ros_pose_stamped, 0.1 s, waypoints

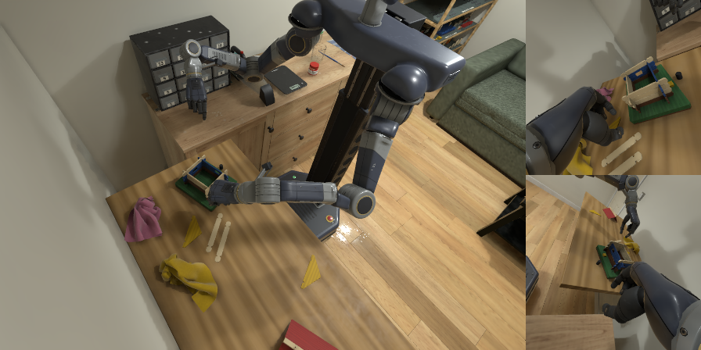R 465 -299 132, 5 15 -99, 34 93 16, 21, tips 15 22 124, 15 72 126, 6 43 74, -10 40 66, -21 39 60. L 596 81 116, 14 -17 -97, -56 79 -22, 15, tips 15 -25 125, 15 -68 126, 6 -44 74, -10 -41 66, -21 -39 59. Base. Camera 777 496 904, -37 -44 -82, -83 55 8
right_pose: {position: {x: 0.4650, y: -0.2995, z: 0.1325}, orientation: {x: 0.174, y: 0.981, z: 0.079, w: 0.012}}
right_gripper: {position: 0.0210}
right_thumb: {thumb_x: 0.0153, thumb_y: 0.0217, thumb_z: 0.1244}
right_index: {index_x: 0.0152, index_y: 0.0720, index_z: 0.1259}
right_middle: {middle_x: 0.0064, middle_y: 0.0435, middle_z: 0.0741}
right_ring: {ring_x: -0.0101, ring_y: 0.0402, ring_z: 0.0662}
right_little: {little_x: -0.0212, little_y: 0.0387, little_z: 0.0596}
left_pose: {position: {x: 0.5958, y: 0.0810, z: 0.1162}, orientation: {x: -0.303, y: 0.946, z: -0.105, w: 0.040}}
left_gripper: {position: 0.0153}
left_thumb: {thumb_x: 0.0150, thumb_y: -0.0255, thumb_z: 0.1247}
left_index: {index_x: 0.0151, index_y: -0.0677, index_z: 0.1258}
left_middle: {middle_x: 0.0059, middle_y: -0.0439, middle_z: 0.0741}
left_ring: {ring_x: -0.0103, ring_y: -0.0407, ring_z: 0.0656}
left_little: {little_x: -0.0214, little_y: -0.0392, little_z: 0.0593}
base: {forward: 0.0000, left: 0.0000, turn_left: 0.000}

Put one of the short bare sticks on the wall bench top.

right_pose: {position: {x: 0.4652, y: -0.3004, z: 0.1322}, orientation: {x: 0.170, y: 0.982, z: 0.080, w: 0.013}}
right_gripper: {position: 0.0208}
right_thumb: {thumb_x: 0.0154, thumb_y: 0.0218, thumb_z: 0.1244}
right_index: {index_x: 0.0151, index_y: 0.0721, index_z: 0.1259}
right_middle: {middle_x: 0.0063, middle_y: 0.0434, middle_z: 0.0741}
right_ring: {ring_x: -0.0102, ring_y: 0.0397, ring_z: 0.0662}
right_little: {little_x: -0.0209, little_y: 0.0387, little_z: 0.0597}
left_pose: {position: {x: 0.5689, y: 0.0052, z: 0.1238}, orientation: {x: -0.241, y: 0.970, z: -0.023, w: 0.008}}
left_thumb: {thumb_x: 0.0149, thumb_y: -0.0258, thumb_z: 0.1247}
left_index: {index_x: 0.0149, index_y: -0.0676, index_z: 0.1257}
left_middle: {middle_x: 0.0058, middle_y: -0.0439, middle_z: 0.0742}
left_ring: {ring_x: -0.0099, ring_y: -0.0407, ring_z: 0.0652}
left_little: {little_x: -0.0210, little_y: -0.0392, little_z: 0.0589}
base: {forward: 0.0005, left: 0.0000, turn_left: 0.000}
